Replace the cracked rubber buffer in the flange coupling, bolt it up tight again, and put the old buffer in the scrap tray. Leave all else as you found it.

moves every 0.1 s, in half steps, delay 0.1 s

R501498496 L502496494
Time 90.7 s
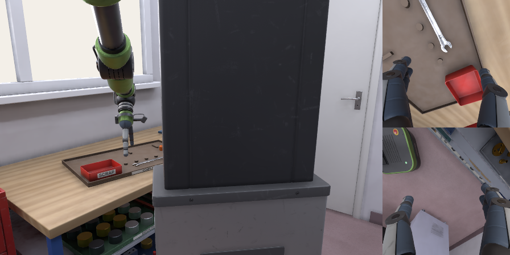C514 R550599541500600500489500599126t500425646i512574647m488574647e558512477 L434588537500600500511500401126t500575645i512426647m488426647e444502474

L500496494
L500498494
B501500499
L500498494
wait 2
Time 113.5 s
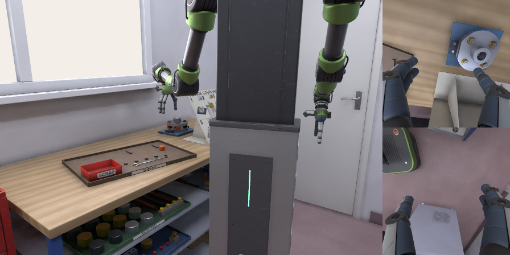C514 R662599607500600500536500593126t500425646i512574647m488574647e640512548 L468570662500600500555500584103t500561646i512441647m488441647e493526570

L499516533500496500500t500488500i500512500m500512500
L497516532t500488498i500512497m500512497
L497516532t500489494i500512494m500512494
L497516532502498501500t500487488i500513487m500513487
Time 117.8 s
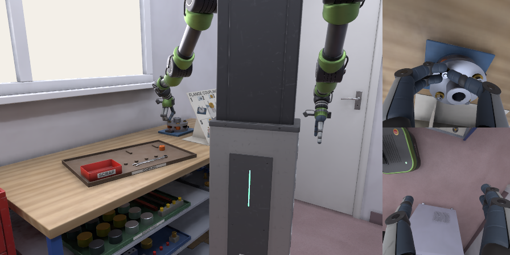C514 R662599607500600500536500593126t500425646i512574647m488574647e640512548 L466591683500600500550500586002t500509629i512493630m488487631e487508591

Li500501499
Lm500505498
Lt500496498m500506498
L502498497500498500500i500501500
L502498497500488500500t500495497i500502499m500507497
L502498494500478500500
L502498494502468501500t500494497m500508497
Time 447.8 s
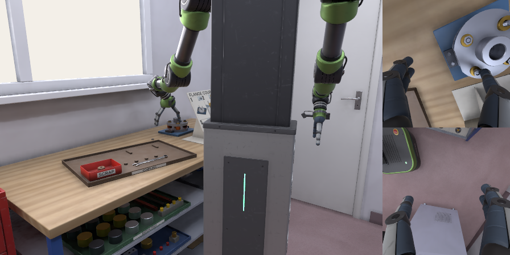C514 R658599601500600500536500593126t500425646i512574647m488574647e635512541 L466588663497600508591500542126t500577643i512430646m488429647e485520571

L443484477t500493503
L450484499t500495502
L466486510t500499500
hold
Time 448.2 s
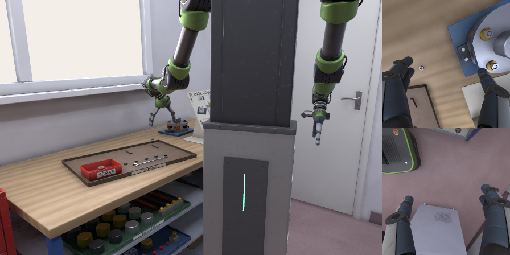C514 R657598601500600500536500593126t500425646i512574647m488574647e635512542 L457587660497600508591500542124t500571646i512430646m488429647e481519572

hold
Lt500501500
hold
hold
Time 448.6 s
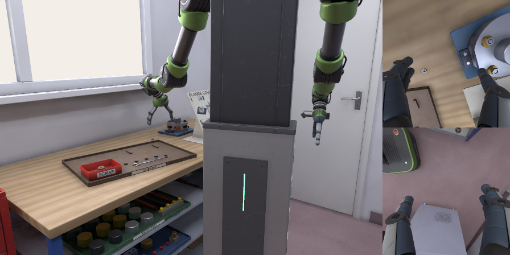C514 R658599601500600500536500593126t500425646i512574647m488574647e635512541 L456586661497600508591500542125t500572645i512430646m488429647e481518572

L500498497
hold
hold
hold
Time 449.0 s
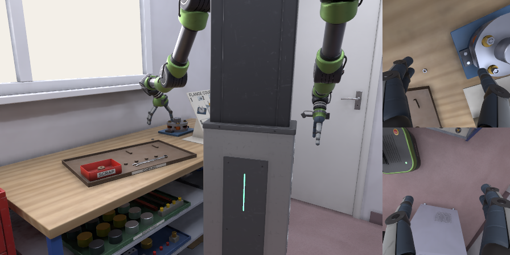C514 R657599601500600500536500593126t500425646i512574647m488574647e635512541 L456586661497600508591500542125t500572646i512430646m488429647e481518572

hold
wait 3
L502496497
hold
hold
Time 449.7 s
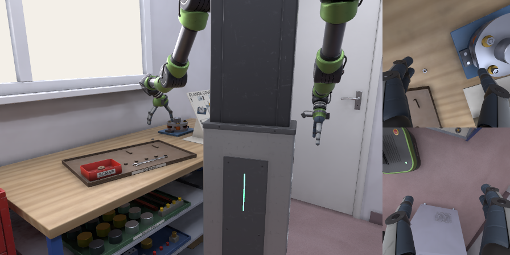C514 R657599601500600500536500593126t500425646i512574647m488574647e635512541 L456586661497600508591500542125t500572646i512430646m488429647e481518572

hold
L504502515
L510506534
L540510547
L568512543
